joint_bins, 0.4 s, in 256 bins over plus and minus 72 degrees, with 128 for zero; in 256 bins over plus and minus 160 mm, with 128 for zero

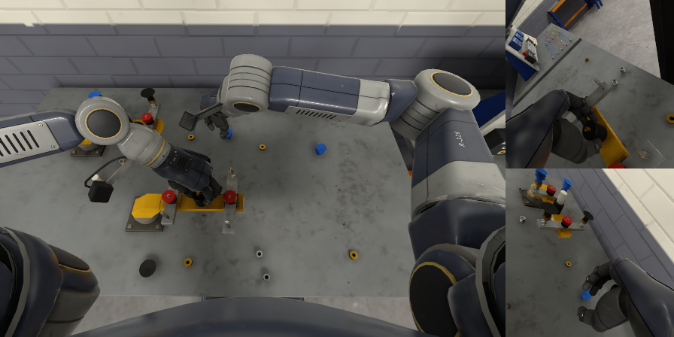R joints 12 83 -84 98 55 -72 51, 461 87 165, 2 1 -100, 80 60 2, 25, tips 15 27 124, 24 67 125, 6 67 125, -10 41 64, -22 39 58. L joints 65 96 -101 123 120 -54 -55, 293 124 134, -2 1 -100, 18 98 1, 25, tips 14 -27 124, 24 -66 125, 6 -67 125, -11 -43 56, -22 -42 51. Torso joints 611. Base. Head 0 60. Camera 100 1 595, 50 0 -87, 0 -100 0

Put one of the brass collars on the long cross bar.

115 124 130 81 152 152 71 66 128 128 128 128 128 128 128 128 128 128 128 129 129 128 129 128 128 128 128 128 128 128 28 129 128 128 128 128 128 128 128 128 128 128 128 128 128 128 128 128 128 128 128 128
